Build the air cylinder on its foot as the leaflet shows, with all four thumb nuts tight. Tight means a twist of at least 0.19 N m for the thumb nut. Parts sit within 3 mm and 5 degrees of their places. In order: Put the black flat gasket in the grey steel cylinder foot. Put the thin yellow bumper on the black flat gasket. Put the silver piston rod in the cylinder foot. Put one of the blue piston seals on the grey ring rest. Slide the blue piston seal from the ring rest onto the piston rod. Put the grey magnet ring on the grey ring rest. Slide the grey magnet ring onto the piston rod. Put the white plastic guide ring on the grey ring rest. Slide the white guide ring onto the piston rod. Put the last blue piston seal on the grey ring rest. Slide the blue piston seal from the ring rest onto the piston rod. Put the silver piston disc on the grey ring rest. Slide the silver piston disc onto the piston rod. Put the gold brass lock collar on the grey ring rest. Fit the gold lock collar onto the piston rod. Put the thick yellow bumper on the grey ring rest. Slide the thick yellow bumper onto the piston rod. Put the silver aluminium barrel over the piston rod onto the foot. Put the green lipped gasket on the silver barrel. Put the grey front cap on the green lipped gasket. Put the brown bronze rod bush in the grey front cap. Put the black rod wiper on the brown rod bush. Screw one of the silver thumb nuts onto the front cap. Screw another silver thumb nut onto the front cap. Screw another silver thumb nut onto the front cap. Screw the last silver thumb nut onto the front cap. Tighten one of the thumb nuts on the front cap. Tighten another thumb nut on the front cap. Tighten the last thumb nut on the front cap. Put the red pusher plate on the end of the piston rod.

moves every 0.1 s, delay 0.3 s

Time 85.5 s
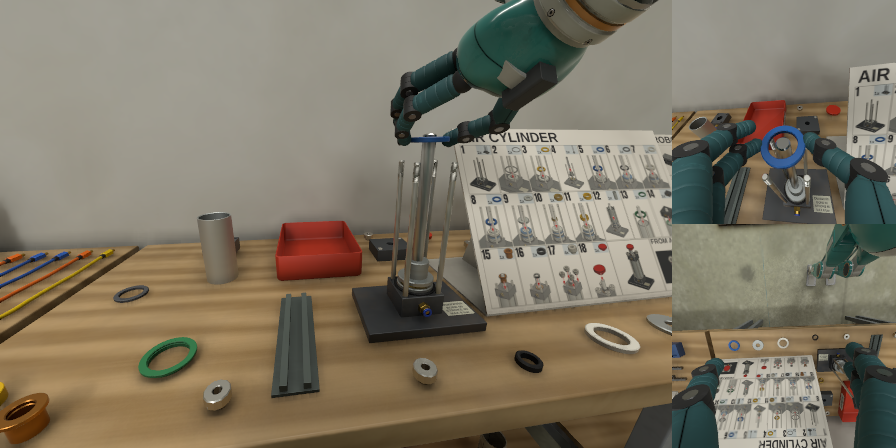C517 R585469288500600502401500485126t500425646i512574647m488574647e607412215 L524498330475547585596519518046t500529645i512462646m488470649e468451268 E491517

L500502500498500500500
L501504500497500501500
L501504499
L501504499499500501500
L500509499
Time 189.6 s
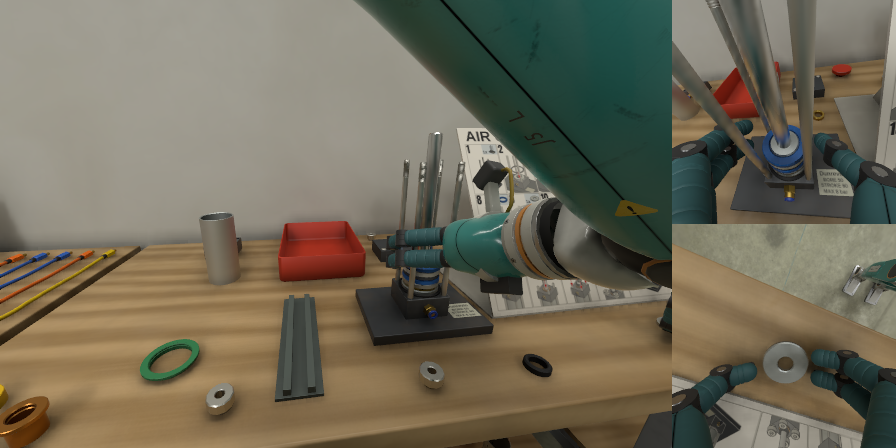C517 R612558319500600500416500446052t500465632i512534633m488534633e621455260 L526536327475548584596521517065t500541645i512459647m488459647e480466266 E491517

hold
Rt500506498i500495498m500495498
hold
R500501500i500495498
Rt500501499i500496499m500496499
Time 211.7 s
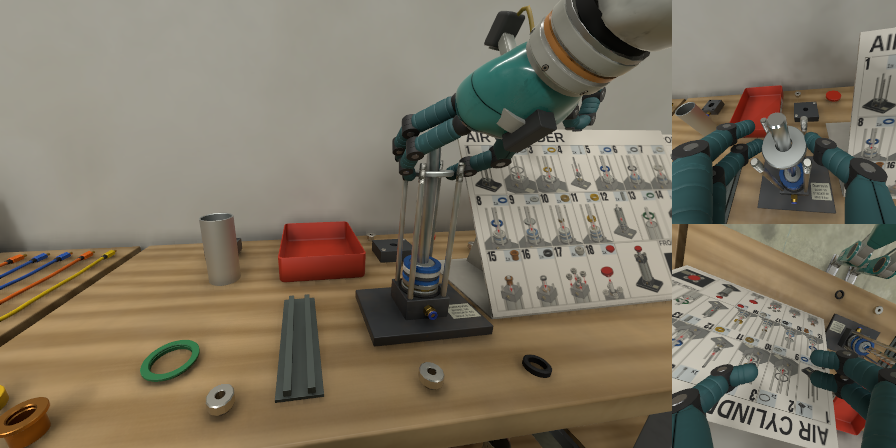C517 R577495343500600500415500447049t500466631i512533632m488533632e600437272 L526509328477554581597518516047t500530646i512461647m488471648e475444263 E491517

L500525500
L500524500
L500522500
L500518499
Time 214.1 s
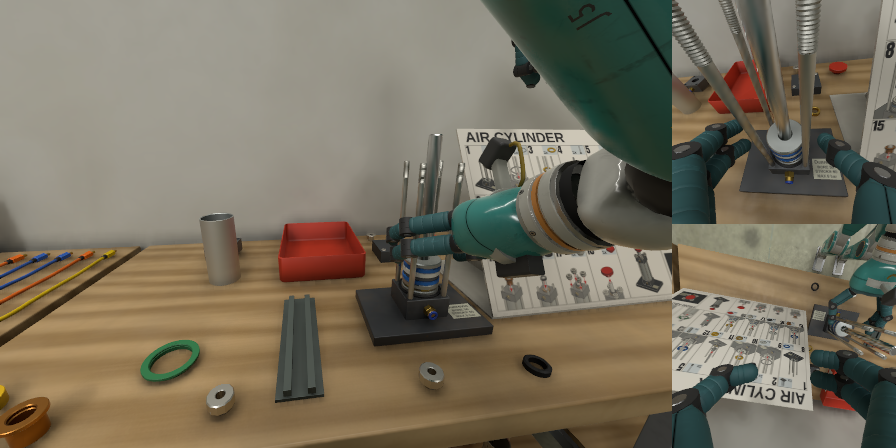C517 R567482339500600501407500463049t500466631i512533632m488533632e596431271 L527531322477554581597518516077t500546645i512449647m488455647e480456264 E491517

L503491479
L501491479
L491493481
L481495483
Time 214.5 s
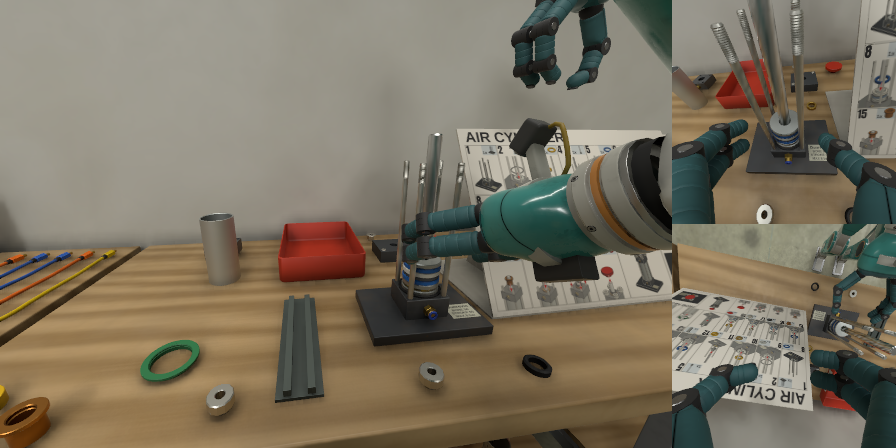C517 R567482339500600500407500463049t500466631i512533632m488533632e596431271 L528528313477554581597518515075t500546646i512454647m488455647e481452262 E491517

L473496484
L470497485
L471498488
L475499490
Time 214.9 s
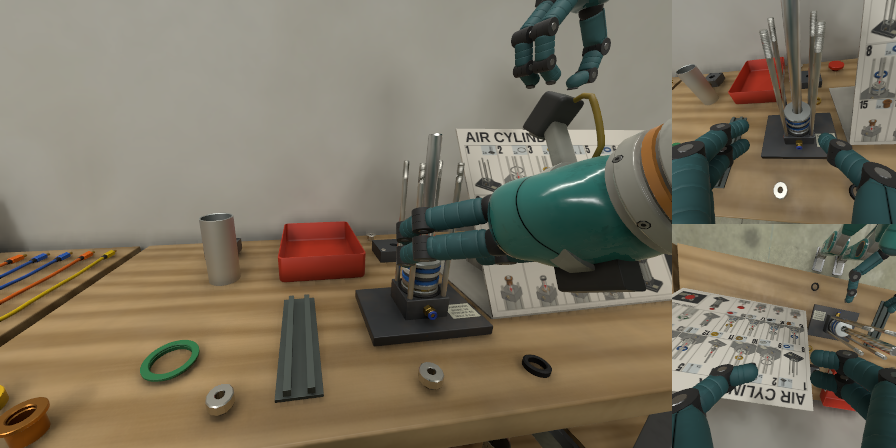C517 R567482339500600500407500463049t500466631i512533632m488533632e596431271 L521525305478554581597517515074t500546646i512455647m488455647e477446263 E491517

L479500492
L482501495
L489501497
hold
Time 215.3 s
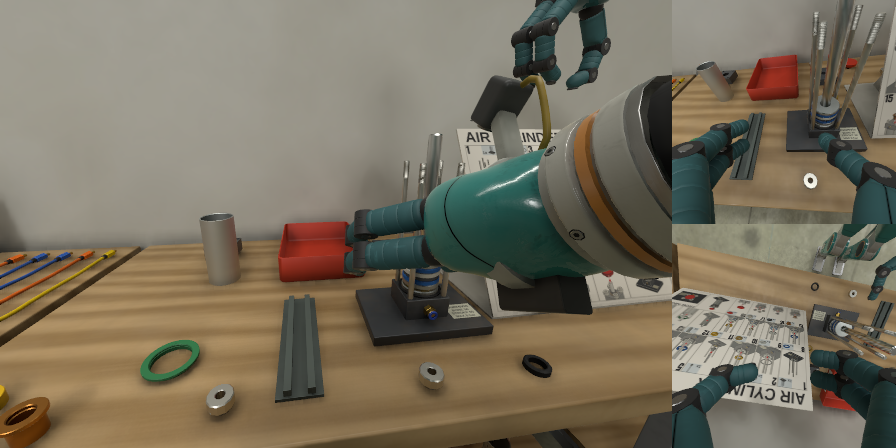C517 R567482339500600500407500463049t500466631i512533632m488533632e596431271 L510524301478554581597517515074t500546646i512455647m488455647e470442265 E491517

hold
hold
B503503500
B512509500
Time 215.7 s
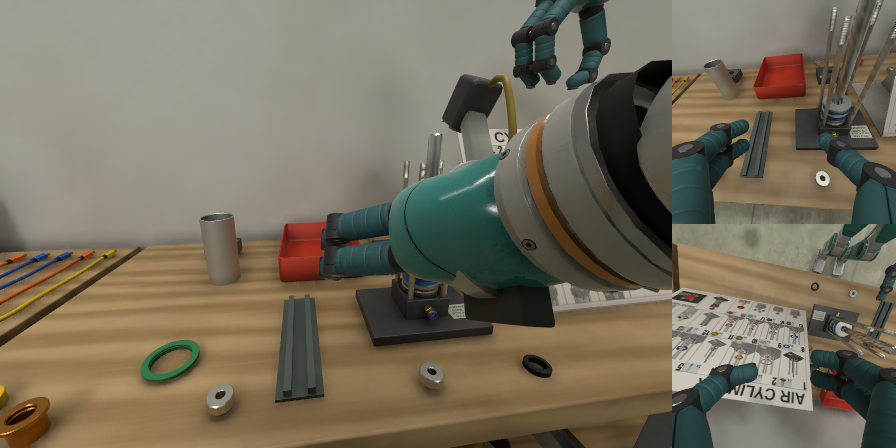C517 R567482339500600501407500463049t500466631i512533632m488533632e596431271 L507525300477554581597518516074t500546646i512455647m488455647e468441265 E491517

B523517499
B532524499
L497502504 B537527499
B536527500
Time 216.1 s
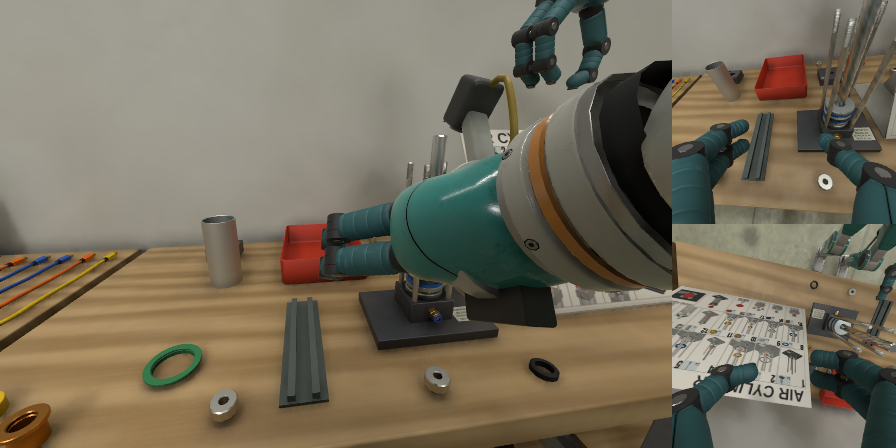C516 R567482339500600501407500463049t500466631i512533632m488533632e595431272 L507525300477553581597518516074t500546646i512455647m488455647e468441266 E491517

B530522500
B519514499
L502499498500500500500
L503499497
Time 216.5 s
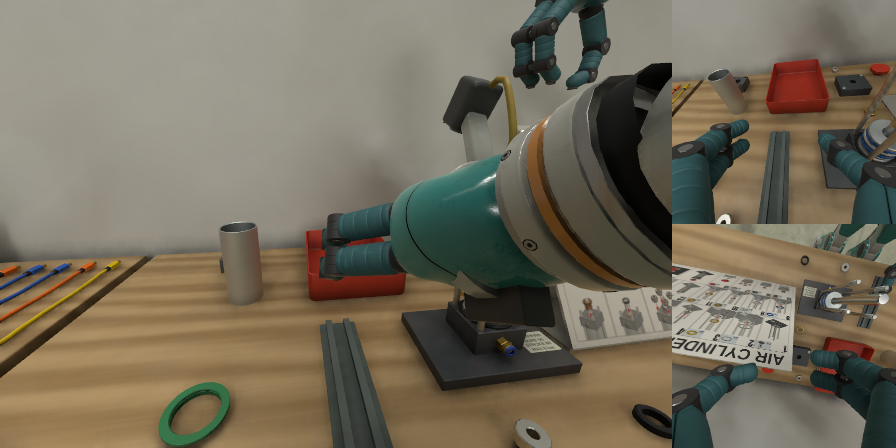C517 R567482339500600500407500463049t500466631i512533632m488533632e596430270 L508525300477554581597517516074t500546646i512455647m488455647e469441264 E491517

hold
hold
hold
hold
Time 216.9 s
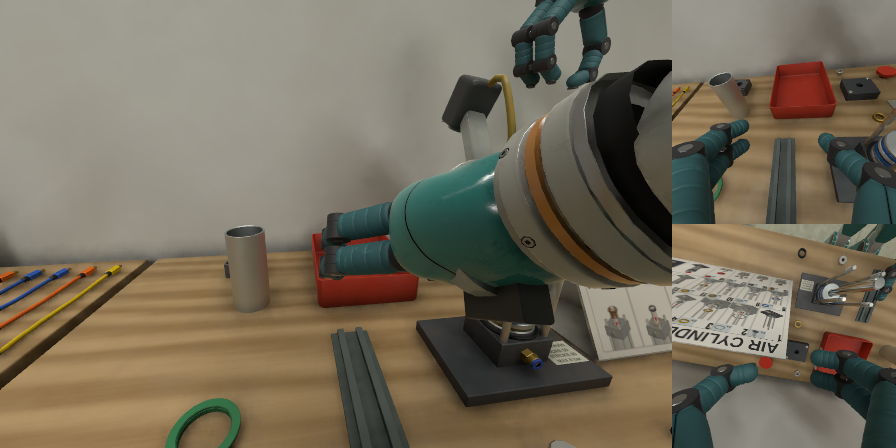C517 R567482339500600501407500463049t500466631i512533632m488533632e595431271 L507525300477554581597518516074t500546646i512455647m488455647e468441265 E491517

hold
hold
hold
hold
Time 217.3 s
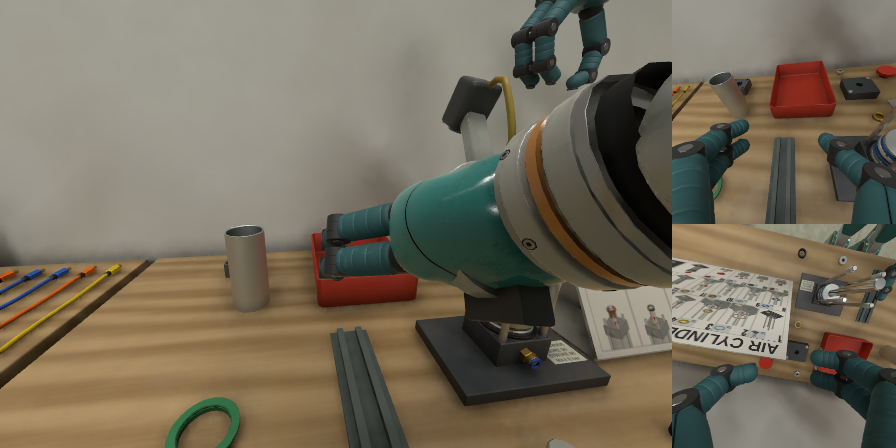C517 R567482339500600500407500463049t500466631i512533632m488533632e596431271 L507525300477554581597517516074t500546646i512455647m488455647e468441265 E491517

R492503504501491501500t500498504i500505507m500505507
R484507508501481502500t500492511i500508513m500508513
R481512510500475503500t500490513m500506511
R482515511500474503500m500503506
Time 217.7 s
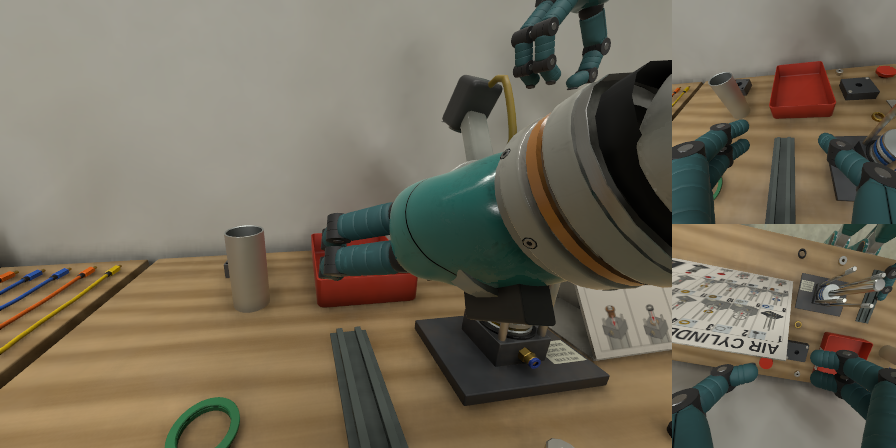C517 R566482340499600501409500458052t500466632i512534634m488535634e595431271 L507525300477554581597517516074t500546646i512455647m488455647e468441265 E491517

R482514510500473503500i500504503m500504503
R482513509499473504500i500504502
R484514508499473504500
R485514509499473503500t500498500
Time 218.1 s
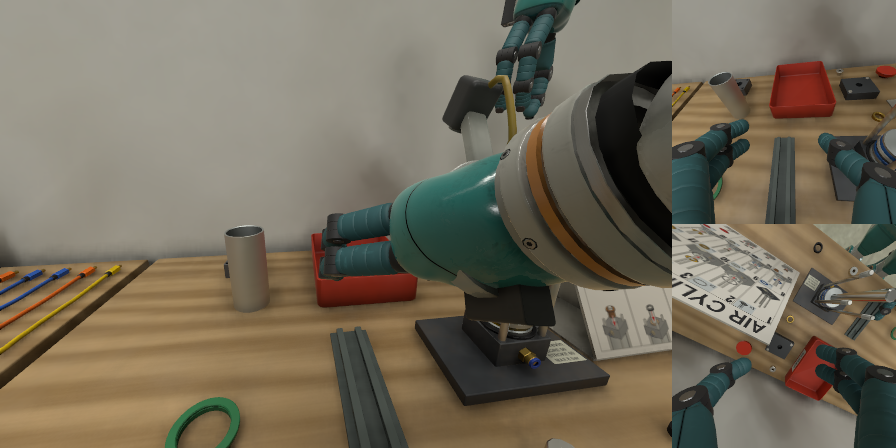C517 R557488344495600500432496427070t500456645i512542645m488543645e591435276 L507525300477554581597517516074t500546646i512455647m488455647e468441265 E491517

R486514508499473502500
R487514508498473502500
R488514508498473503500
R489514507498474502500
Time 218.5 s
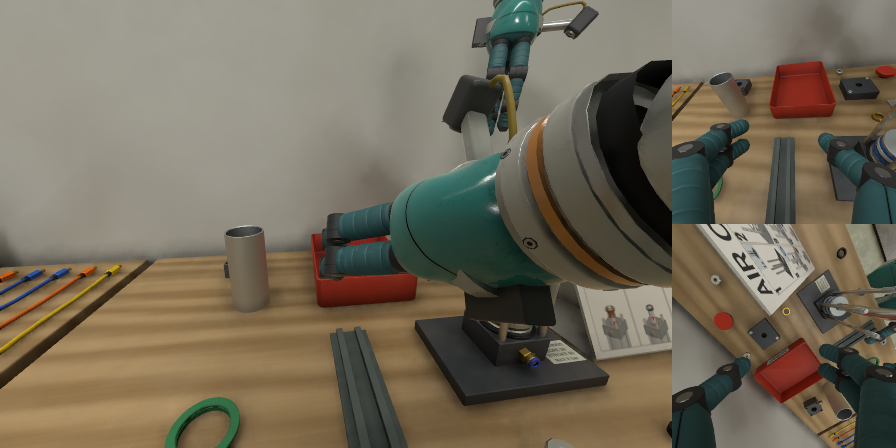C517 R550494348491599495467492406074t500454645i512545646m488545646e584441282 L507525300477554581597517516074t500546646i512455647m488455647e468441265 E491517

R490515505498474502500
R490516503497473502500
R492517503497473501500
R494517503497473501500
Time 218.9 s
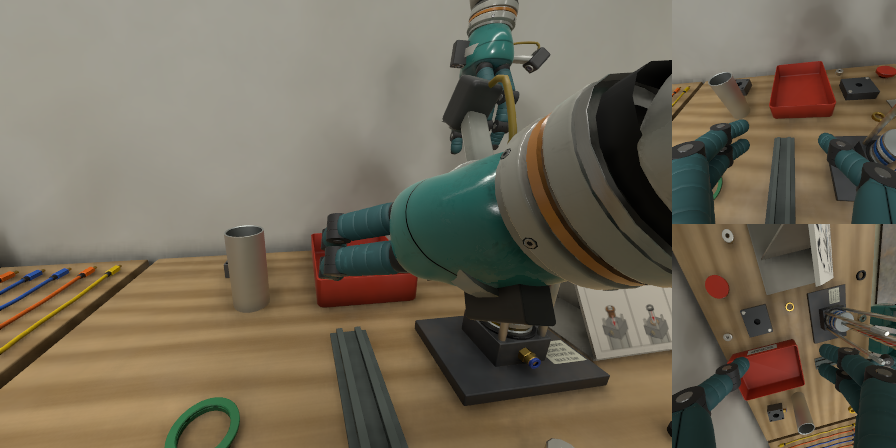C517 R546500351491599487506488401074t500454645i512545646m488545646e575448288 L507525300477554581597517516074t500546646i512455647m488455647e468441265 E491517

R496518502497473500500
R498518501497473500500
R500518499497473500500
R502518498497473499500
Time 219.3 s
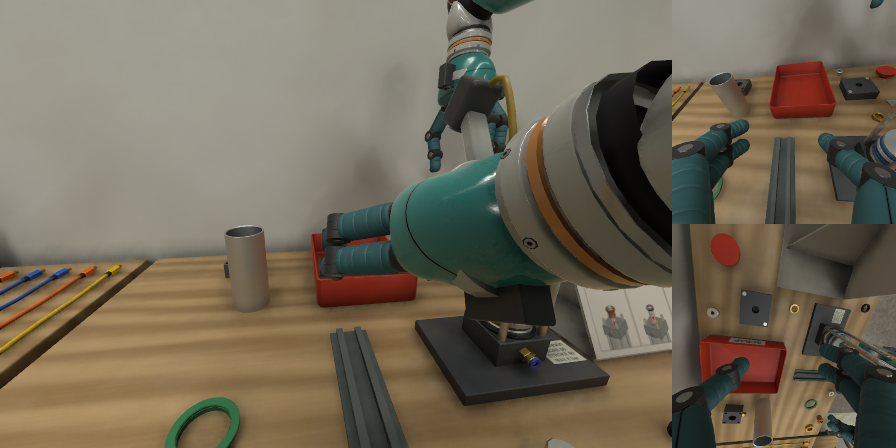C517 R543508352496598480545484412074t500454645i512545646m488545646e564455291 L507525300477554581597517516074t500546646i512455647m488455647e468441265 E491517

R504518498497473499500
R506518498497473499500
R506518497497473499500
R506519495498473498500
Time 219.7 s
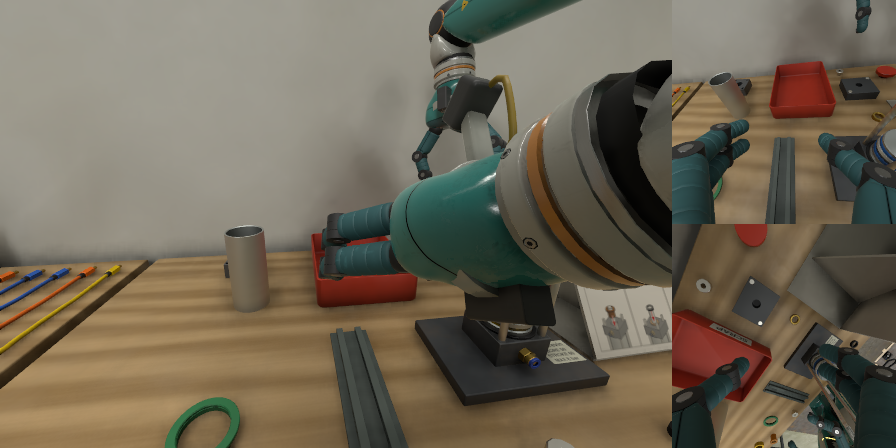C517 R544516351506597476576480438074t500454645i512545646m488545646e558461293 L507525300477554581597517516074t500546646i512455647m488455647e468441265 E491517

R508519493498473498500
R509517492497473498500
R510517493498474498500e515495498
R510518494498474498500e516495497
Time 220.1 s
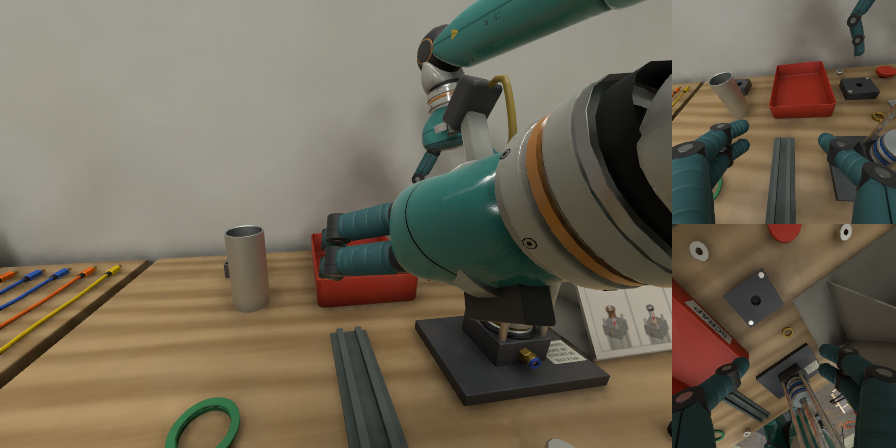C517 R547524349519595477594476475074t500454645i512545646m488545646e562462292 L507525300477554581597517516074t500546646i512455647m488455647e468441265 E491517

R512518494498473497500
R513521494498473497500
R513520496499474497500
R512522496500476497500
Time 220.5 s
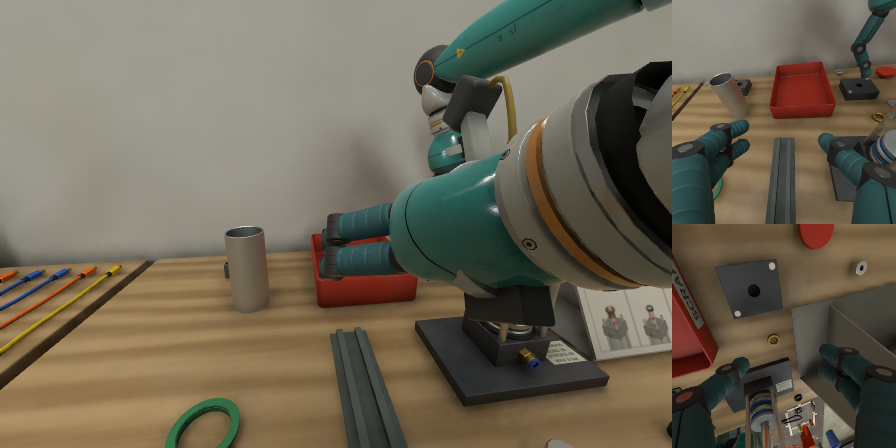C517 R552532346531594483595472515074t500454645i512545646m488545646e569461292 L507525300477554581597517516074t500546646i512455647m488455647e468441265 E491517

R510522496500483498500
R509518498500491499500
R506511500
R502503500500499500500
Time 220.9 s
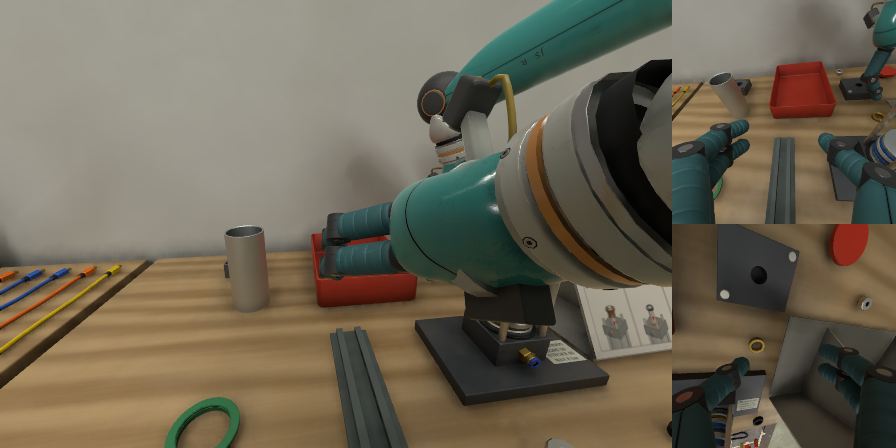C517 R557541344538592495583468546074t500454645i512545646m488545646e576462290 L507525300477554581597517516074t500546646i512455647m488455647e468441265 E491517

hold
hold
hold
hold
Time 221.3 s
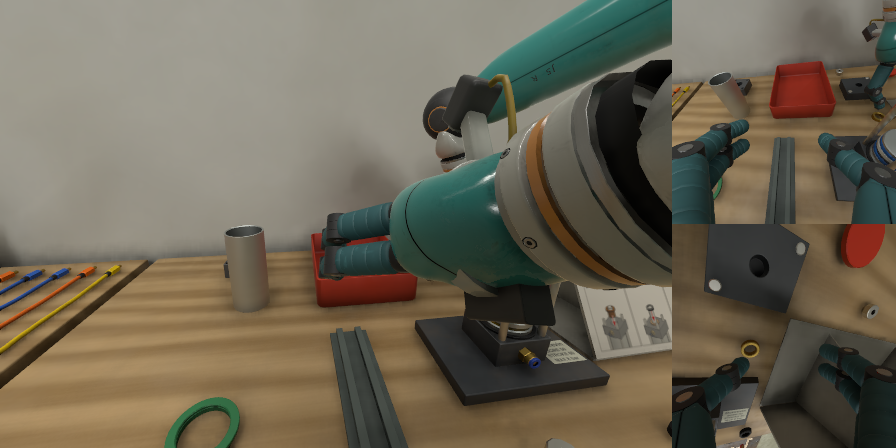C517 R559544344539592496581468549074t500454645i512545646m488545646e577463290 L507525300477554581597517516074t500546646i512455647m488455647e468441265 E491517

R500501500
R500503500
hold
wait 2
R503503500
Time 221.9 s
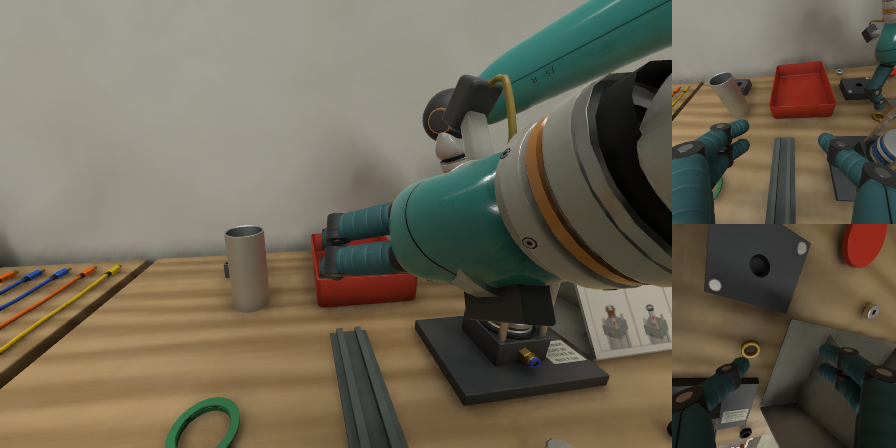C517 R559544344539592496581468549074t500454645i512545646m488545646e577463290 L507525300477554581597517516074t500546646i512455647m488455647e468441265 E491517

R505506500
R506508500
R505507501
R504507501
R502507501
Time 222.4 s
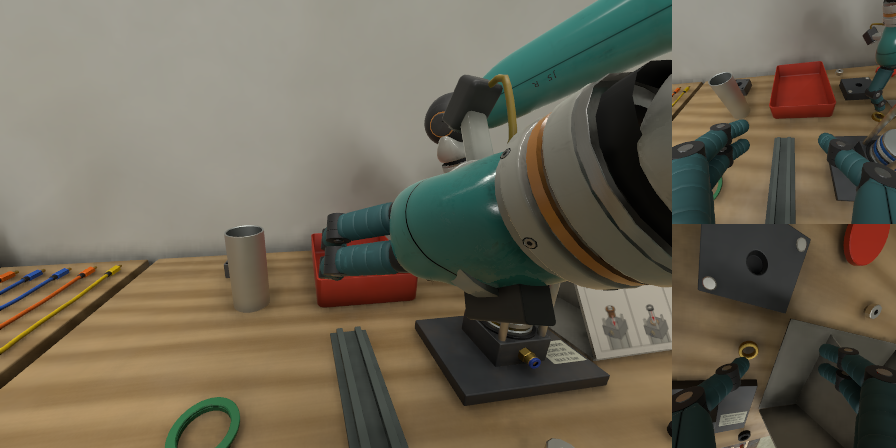C517 R560546344539592496581468549074t500454645i512545646m488545646e578464290 L507525300477554581597517516074t500546646i512455647m488455647e468441265 E491517

R501507500
R500506500
R500505500
R499504500
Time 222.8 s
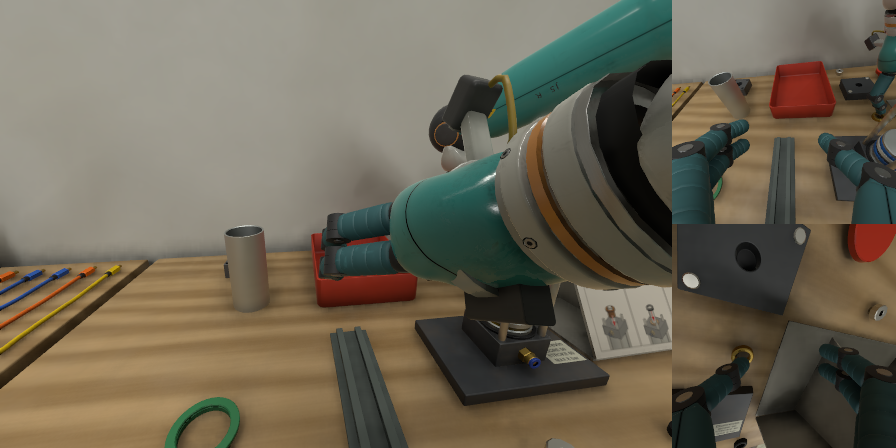C517 R562549345539592496581468549074t500454645i512545646m488545646e578466290 L507525300477554581597517516074t500546646i512455647m488455647e468441265 E491517

R498503499
R497501498
R495501496
R494500495
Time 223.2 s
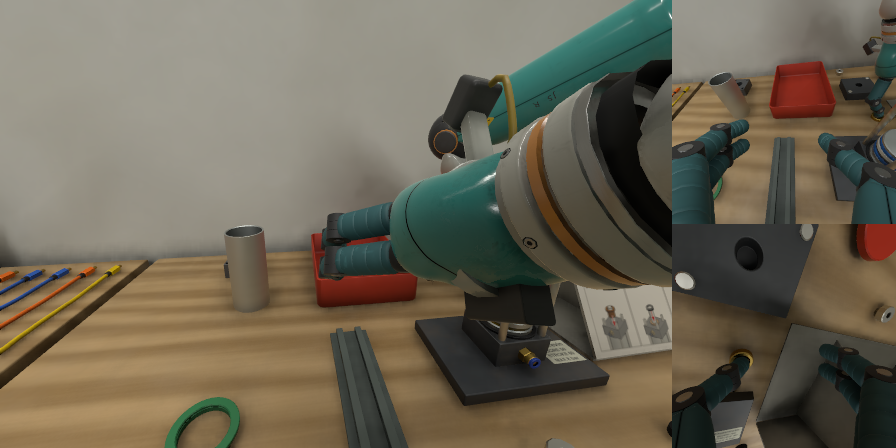C517 R562551345539592496581468549074t500454645i512545646m488545646e577467291 L507525300477554581597517516074t500546646i512455647m488455647e468441265 E491517

R493499495
R493500495
R493500496
R494500496
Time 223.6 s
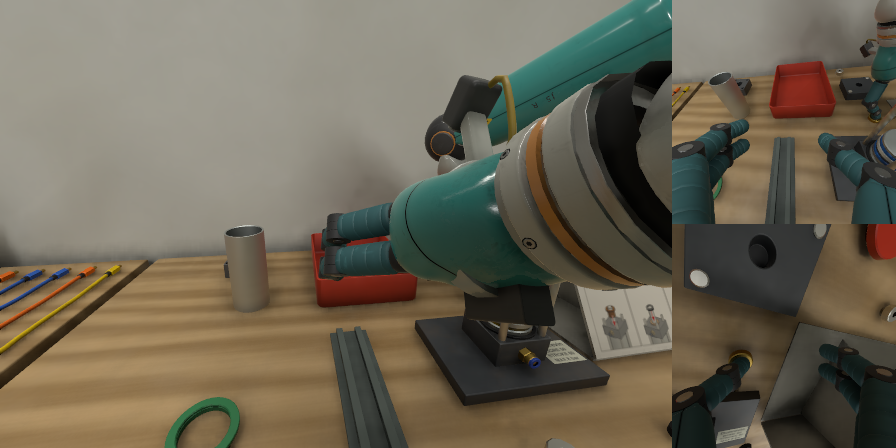C517 R559551343539592496581468549074t500454645i512545646m488545646e577466290 L507525300477554581597517516074t500546646i512455647m488455647e468441265 E491517

R494500497
R495500497
R497498498
R499495499
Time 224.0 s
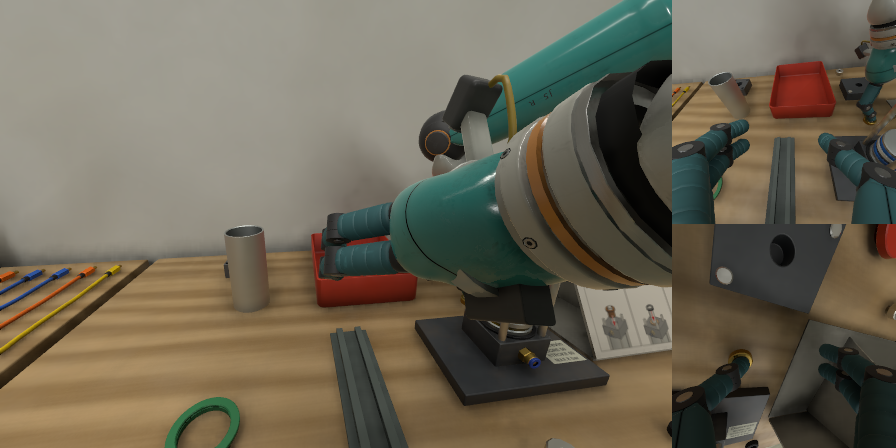C517 R557551341539592496581468549074t500454645i512545646m488545646e577466291 L507525300477554581597517516074t500546646i512455647m488455647e468441265 E491517

R501492500
R501491500
R501492500
R500494500
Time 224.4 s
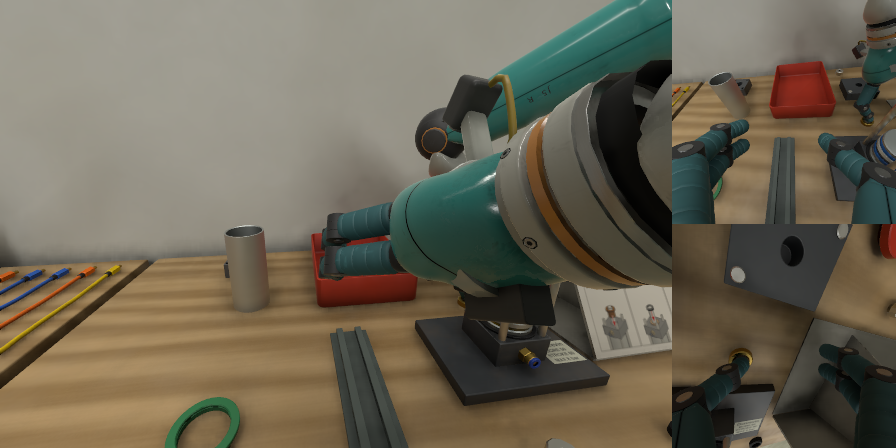C517 R555550340539592496581468549074t500454645i512545646m488545646e577465290 L507525300477554581597517516074t500546646i512455647m488455647e468441265 E491517

R500496500
hold
hold
hold
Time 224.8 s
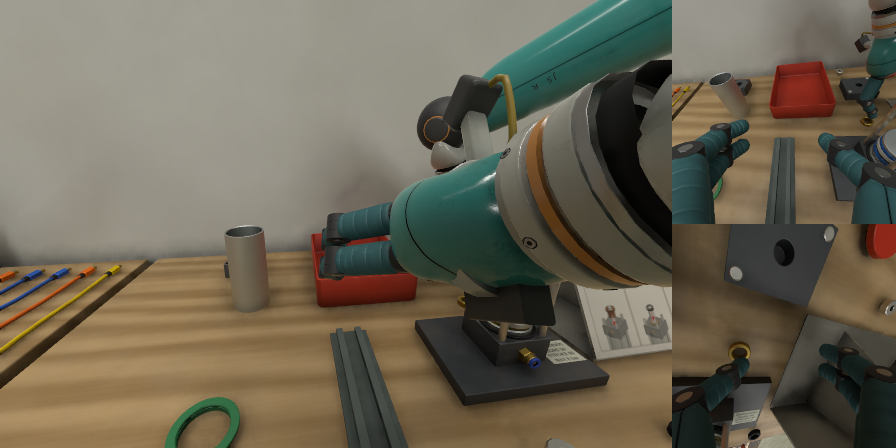C517 R556547340539592496581468549074t500454645i512545646m488545646e578463290 L507525300477554581597517516074t500546646i512455647m488455647e468441265 E491517

R496503498501503505500t500506494i500490489m500490489
R493505496502506509500t500511489i500486485m500486485
R493507494502507510500t500512486i500488487m500488487
R493507495503508510500t500510489i500490493m500490493
